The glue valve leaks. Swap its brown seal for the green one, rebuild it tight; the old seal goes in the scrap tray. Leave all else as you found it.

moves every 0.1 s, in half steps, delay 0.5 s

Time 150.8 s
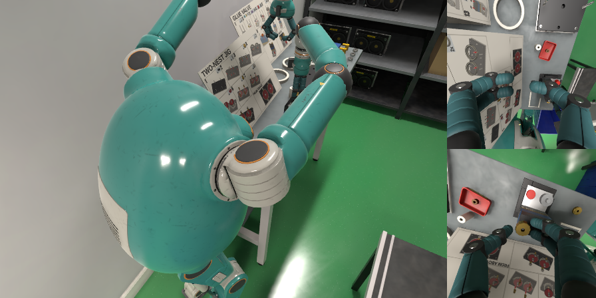C545 R560657482500600500484500401026t500478646i512521647m488521647e562600407 L548626526500600500586500449023t500521629i512481630m488481630e478574502

R501500498500596500500t500513495i500489497m500489497
R501500498498612499500i500489496m500489496e502494496
R501500498497614501500t500513495
R501498498497614501500i500491497m500491497
R501498498499616502500
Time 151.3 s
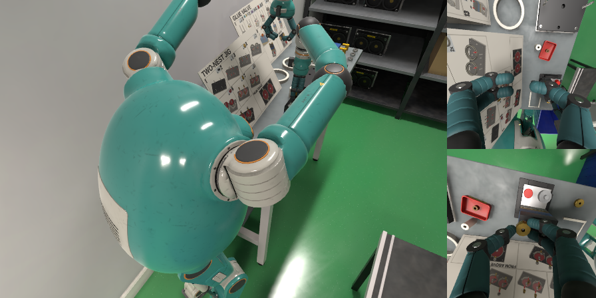C545 R561657482500600500465500406017t500483645i512517646m488517646e562601407 L548626526500600500586500449023t500521629i512481630m488481630e478574502

R499500497500616500500t500512495m500492497e503494497
R499500497498614499500t500511496
R498500499497614501500i500492497
R498500499499614502500
R498500499499614502500t500511496m500493498e503492499
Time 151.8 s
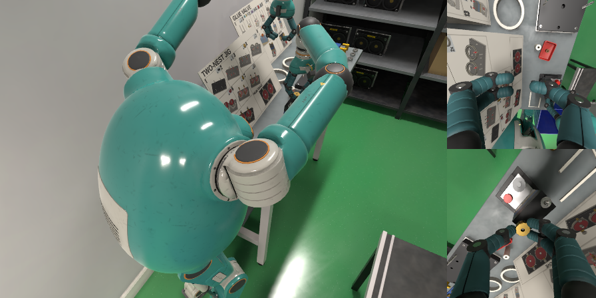C545 R561657482500600500401500483016t500483645i512517646m488516646e563600407 L548626526500600500586500449023t500521629i512481630m488481630e478573502

R498500499497614501500
R497498501497614501500
R497500501498614499500
R497500501500612500500e500492500
R497500501499612502500
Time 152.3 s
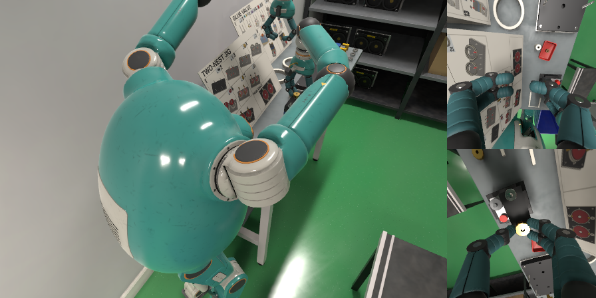C545 R561657481500600500448500585017t500483645i512517646m488516646e564599406 L548626526500600500586500449023t500521629i512481630m488481630e478573502

R497500501499614502500
R498500504497616501500
R498498504497616501500e497492503
R498498504500614500500t500510496i500494498
R499500502500614500500
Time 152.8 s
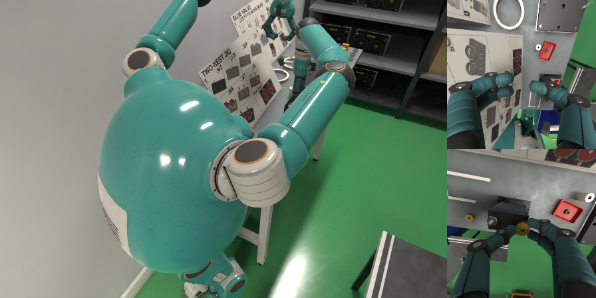C545 R560657481500600500550500587017t500483645i512517646m488517646e563598406 L548626526500600500586500449023t500521629i512481630m488481630e478573501

R501498503497614501500e495492502
R501500503497614501500
R501500503498614499500
R501498503500616500500
R501500503499608502500e496492500
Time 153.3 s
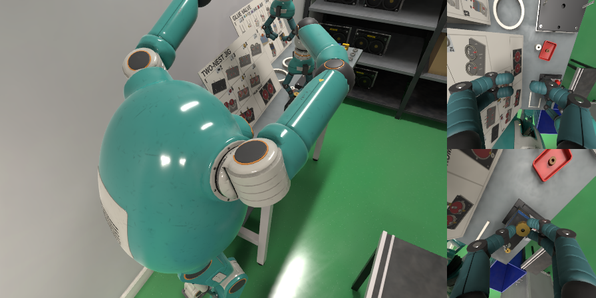C545 R560657482500600500600500507017t500483645i512517646m488517646e563597406 L548626526500600500586500449023t500521629i512481630m488481630e478574502

R502500501499566502500
R500498500500522500500
R500500500500504500500
hold
Rt500508497i500494498m500494498
